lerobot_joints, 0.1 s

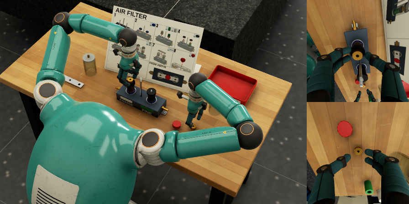R joints 128 95 -87 134 107 -84 65, 384 -252 896, 0 0 -100, 100 0 0, 33, tips 0 -26 146, 12 24 147, -12 25 147. L joints 129 57 -69 117 -68 95 79, 396 60 965, 0 -1 -100, 98 -21 0, 32, tips 0 25 145, 12 -24 147, -12 -25 146. Torso joints 355. Base. Camera -653 -660 2337, 55 32 -77, 50 -86 0
{"right_j1.pos": 127.9, "right_j2.pos": 94.7, "right_j3.pos": -86.9, "right_j4.pos": 133.7, "right_j5.pos": 106.6, "right_j6.pos": -84.0, "right_j7.pos": 65.0, "right_grip.pos": 26, "right_thumb_x.pos": 0.0, "right_thumb_y.pos": -26.1, "right_thumb_z.pos": 145.9, "right_index_x.pos": 11.5, "right_index_y.pos": 24.3, "right_index_z.pos": 146.8, "right_middle_x.pos": -11.5, "right_middle_y.pos": 24.6, "right_middle_z.pos": 146.5, "left_j1.pos": 129.5, "left_j2.pos": 56.8, "left_j3.pos": -68.6, "left_j4.pos": 116.8, "left_j5.pos": -68.1, "left_j6.pos": 95.3, "left_j7.pos": 78.8, "left_grip.pos": 25, "left_thumb_x.pos": 0.0, "left_thumb_y.pos": 24.9, "left_thumb_z.pos": 144.9, "left_index_x.pos": 11.5, "left_index_y.pos": -24.0, "left_index_z.pos": 146.6, "left_middle_x.pos": -11.5, "left_middle_y.pos": -24.6, "left_middle_z.pos": 146.4, "t1.pos": 354.9, "forward.pos": 0.0, "left.pos": 0.0, "turn_left.pos": 0.0}

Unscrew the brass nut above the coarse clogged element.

{"right_j1.pos": 128.0, "right_j2.pos": 94.7, "right_j3.pos": -86.9, "right_j4.pos": 133.7, "right_j5.pos": 106.7, "right_j6.pos": -84.0, "right_j7.pos": 65.0, "right_grip.pos": 26, "right_thumb_x.pos": 0.0, "right_thumb_y.pos": -26.6, "right_thumb_z.pos": 145.7, "right_index_x.pos": 11.5, "right_index_y.pos": 24.2, "right_index_z.pos": 146.8, "right_middle_x.pos": -11.5, "right_middle_y.pos": 25.1, "right_middle_z.pos": 146.6, "left_j1.pos": 126.8, "left_j2.pos": 55.5, "left_j3.pos": -65.1, "left_j4.pos": 116.5, "left_j5.pos": -69.1, "left_j6.pos": 98.0, "left_j7.pos": 49.7, "left_grip.pos": 24, "left_thumb_x.pos": 0.0, "left_thumb_y.pos": 21.6, "left_thumb_z.pos": 145.5, "left_index_x.pos": 11.5, "left_index_y.pos": -20.4, "left_index_z.pos": 146.6, "left_middle_x.pos": -11.5, "left_middle_y.pos": -20.8, "left_middle_z.pos": 146.5, "t1.pos": 354.7, "forward.pos": -0.1, "left.pos": -0.1, "turn_left.pos": 0.0}
